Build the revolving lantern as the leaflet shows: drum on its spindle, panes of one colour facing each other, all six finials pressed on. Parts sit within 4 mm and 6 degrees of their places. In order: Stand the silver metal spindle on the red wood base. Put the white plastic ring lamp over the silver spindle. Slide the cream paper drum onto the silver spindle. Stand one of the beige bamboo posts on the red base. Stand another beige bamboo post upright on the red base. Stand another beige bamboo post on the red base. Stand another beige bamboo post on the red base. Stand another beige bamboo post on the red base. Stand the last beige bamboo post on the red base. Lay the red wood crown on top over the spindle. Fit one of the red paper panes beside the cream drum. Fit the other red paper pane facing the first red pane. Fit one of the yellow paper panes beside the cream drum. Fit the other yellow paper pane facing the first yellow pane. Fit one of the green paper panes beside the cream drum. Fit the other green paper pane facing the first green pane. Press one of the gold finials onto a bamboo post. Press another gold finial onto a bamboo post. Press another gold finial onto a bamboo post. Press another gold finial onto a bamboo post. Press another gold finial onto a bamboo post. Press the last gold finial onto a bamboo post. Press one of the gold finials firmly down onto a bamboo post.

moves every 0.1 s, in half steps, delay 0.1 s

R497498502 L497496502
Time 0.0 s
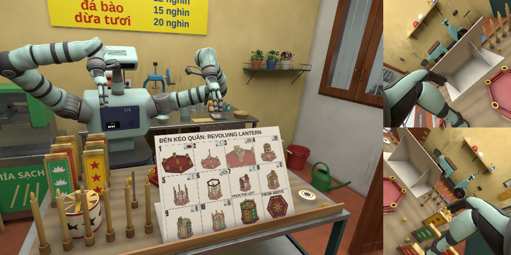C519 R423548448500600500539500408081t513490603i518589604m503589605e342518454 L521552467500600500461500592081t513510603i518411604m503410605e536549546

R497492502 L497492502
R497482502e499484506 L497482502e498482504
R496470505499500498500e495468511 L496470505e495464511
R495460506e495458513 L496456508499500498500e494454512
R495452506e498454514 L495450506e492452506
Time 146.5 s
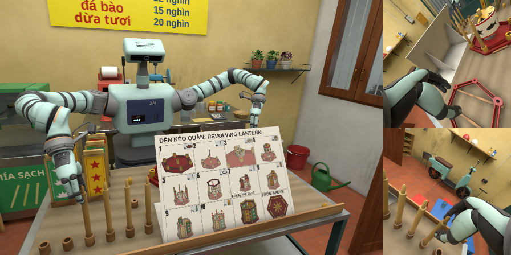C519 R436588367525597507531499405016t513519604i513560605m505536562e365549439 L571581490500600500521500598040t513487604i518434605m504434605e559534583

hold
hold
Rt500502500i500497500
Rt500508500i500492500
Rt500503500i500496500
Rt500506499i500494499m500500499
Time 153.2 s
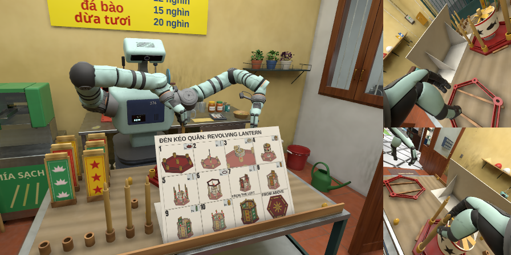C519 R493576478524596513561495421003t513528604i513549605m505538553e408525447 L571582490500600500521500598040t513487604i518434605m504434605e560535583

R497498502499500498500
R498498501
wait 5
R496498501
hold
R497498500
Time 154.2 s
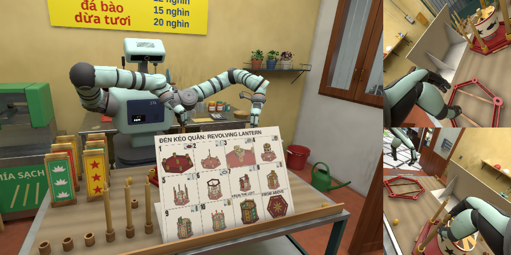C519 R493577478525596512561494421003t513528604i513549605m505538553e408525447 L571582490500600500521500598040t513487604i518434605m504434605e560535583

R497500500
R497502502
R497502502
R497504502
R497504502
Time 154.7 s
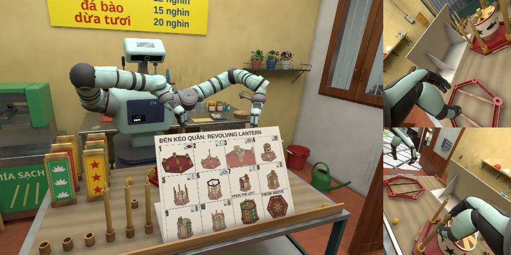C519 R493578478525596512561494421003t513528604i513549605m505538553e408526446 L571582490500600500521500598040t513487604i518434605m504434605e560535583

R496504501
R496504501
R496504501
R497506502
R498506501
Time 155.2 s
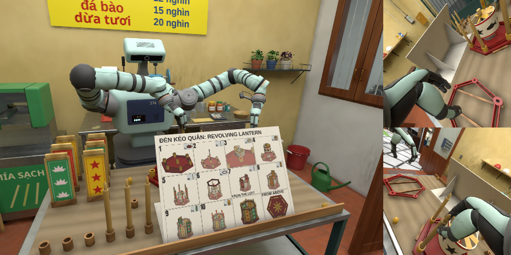C519 R493580478525596512561494421003t513528604i513549605m505538553e409527446 L571582490500600500521500598040t513487604i518434605m504434605e560535583

R498506501i502490496
R497506502
R495506503
R497506502
R496506501
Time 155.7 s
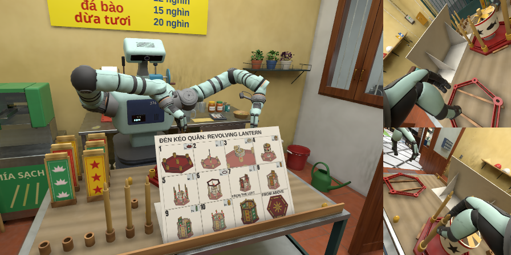C519 R493583478525596512561494421003t513527604i514548605m505538553e410528446 L571582490500600500521500598040t513487604i518434605m504434605e560535583

R497504500
R497504500
R498506501
R497508502
R497496502
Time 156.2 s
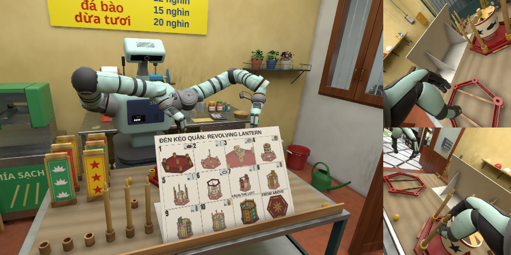C519 R493585478525596512561494421003t513527604i514548605m505538553e410529445 L571581490500600500521500598040t513487604i518434605m504434605e560535583

hold
hold
R497498500
hold
hold
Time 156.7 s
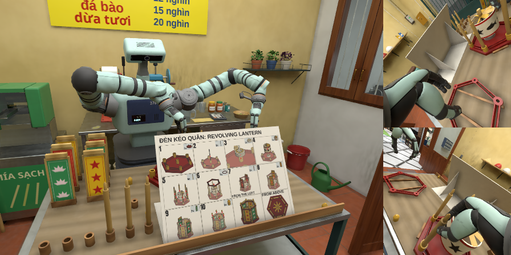C519 R493584478525596512561494421003t513527604i514548605m505538553e410529445 L571582490500600500521500598040t513487604i518434605m504434605e560535583

Rt501507499i501493498
Rt500503499i500497499
Rt500500499i500501500
Rt500499500
Rt500498500i500502500
Rt500498500i500502500
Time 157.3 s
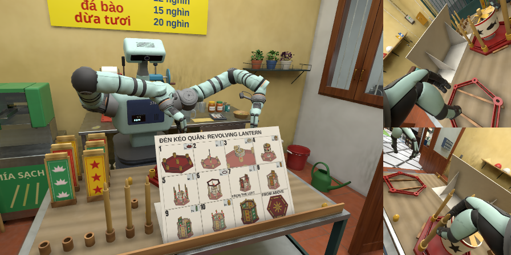C519 R493584478525596512561494421007t513525604i514550605m505538553e410529445 L571582490500600500521500598040t513487604i518434605m504434605e560535583

Rt500496500i500505500
Rt500494500i499509500m500501503
Rm500499506
Ri499506500m500500505
Rm500500505
Rm500499503
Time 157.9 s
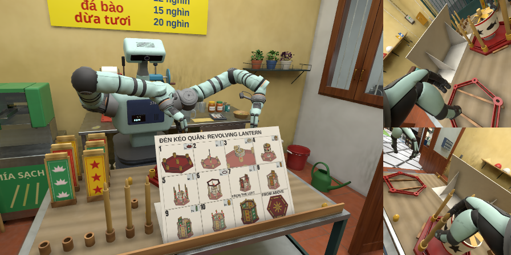C519 R493584478525596512561494421017t513519604i513560605m505538559e410529445 L571582490500600500521500598040t513487604i518434605m504434605e560535583

Rm500499503
Rm500499502
hold
Rm500500501
hold
R497496502
R497486502
R497474502
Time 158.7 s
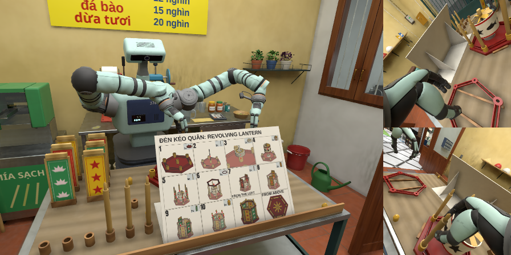C519 R493584478525596512561494421017t513519604i513560605m505536562e410528446 L571582490500600500521500598040t513487604i518434605m504434605e560535583

R497458502
R496444501
R491436494
R485434486500502500500
R476446473500504500500
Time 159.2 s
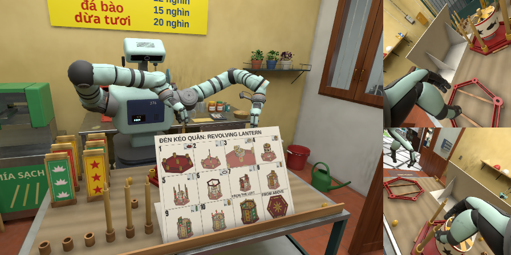C519 R492570477525596512561494421017t513519604i513560605m505536562e404521448 L571582490500600500521500598040t513487604i518434605m504434605e560535583

R464464457502504499500
R455480444503504500500
R449492435501506502500
R447496432501506502500
R447496429501508502500
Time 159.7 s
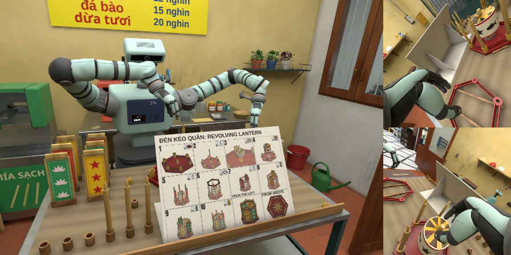C519 R482564462525596513557495418017t513519604i513560605m505536562e386523445 L571582490500600500521500598040t513487604i518434605m504434605e560535583

R447496429500508503500
R447496429500506503500
R447496429501506502500
R446494428501506502500
R446494428501508502500
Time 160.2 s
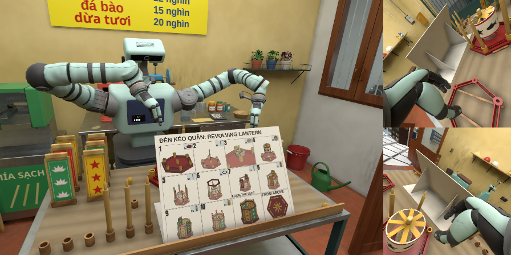C519 R468563442525596512552498415017t513519604i513560605m505536562e369528445 L571582490500600500521500598040t513487604i518434605m504434605e560535583

R445496429501508502500
R447496429501506502500
R450498430501506502500
R459498428500508503500
R470500426498508501500
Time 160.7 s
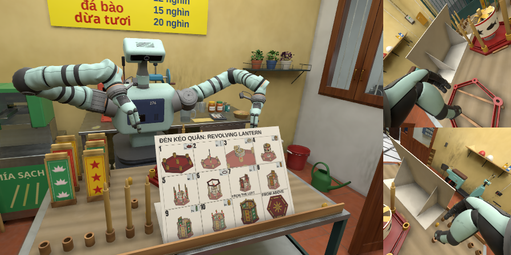C519 R455563421524596512547500412017t513519604i513560605m505536562e359532446 L571581490500600500521500598040t513487604i518434605m504434605e560535583

R482500422500506500500
R487502419500506500500
R489504415497508500500
R489504412497508500500
R486504412497508500500
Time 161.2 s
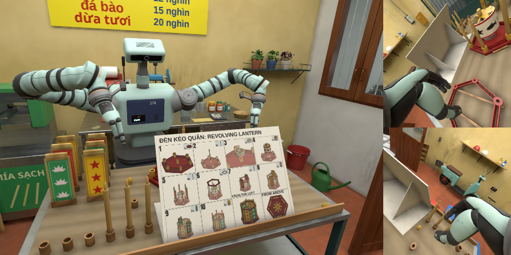C519 R451564397524596511541500409017t513519604i513560605m505536562e364536443 L571582490500600500521500598040t513487604i518434605m504434605e560534583

R486504414497506500500
R485506417499506498500
R486510422500508500500
R491522445
R496536473
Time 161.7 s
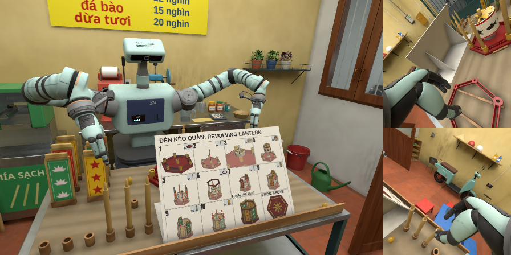C519 R448568373525596511536501407017t513519604i513560605m505536562e374540439 L571582490500600500521500598040t513487604i518434605m504434605e559534583

R499536491497502500500
R498528501
R498516504
hold
hold
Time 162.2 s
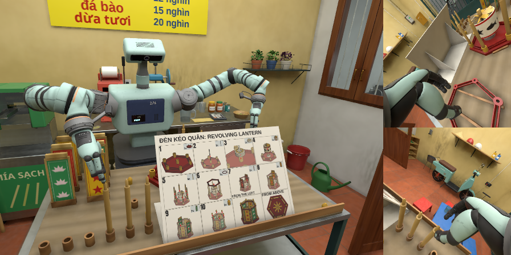C519 R448575372525596509535500406017t513519604i513560605m505536562e373543438 L571581490500600500521500598040t513487604i518434605m504434605e559534583

R500506503
R500516503t500503500i500497500
R498524501t500500501i500499500
R497530500t500503500i500497500
R496534501t500499500i500501500
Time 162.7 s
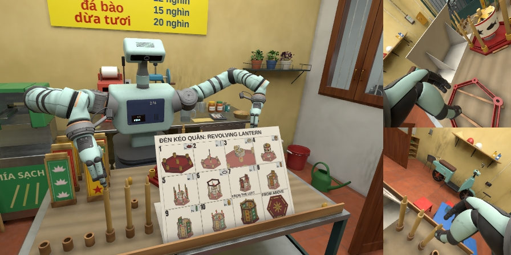C519 R448581372525596509535500406015t513520604i513559605m505536562e372546438 L571582490500600500521500598040t513487604i518434605m504434605e559534583

R497534502t500501500i500500501
R498526501t500499500i500501500
R500518500i500499500
R500508503
hold
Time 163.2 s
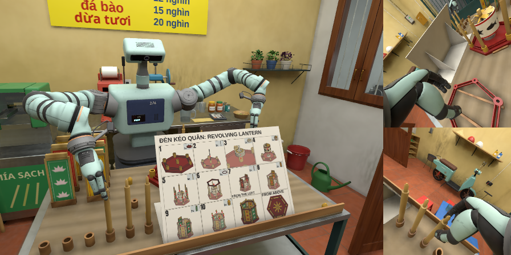C519 R448588371525596509535500406016t513520604i513559605m505536562e372549437 L571581490500600500521500598040t513487604i518434605m504434605e559534583

R497498502
hold
Rt500502500i500497500
Rt500508500i500492500
Rt500503500i500499500
Rt500506499i500494499m500500499
